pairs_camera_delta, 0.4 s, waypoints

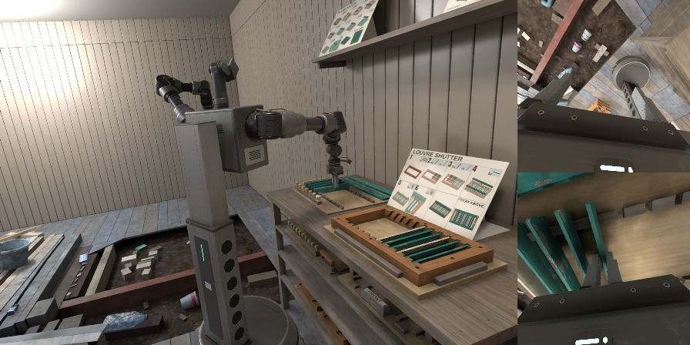R 444 74 1687, 10 97 23, 25 20 -95, 12. L -308 -261 1896, 11 97 24, 72 9 -69, 110. Base. Camera 560, -11 -97 -24

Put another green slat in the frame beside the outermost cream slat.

R: position x=-1 y=-11 z=-3 grip=-12 | L: position x=+0 y=+0 z=+0 | base forward=+0 left=+0 turn_left=+0.0
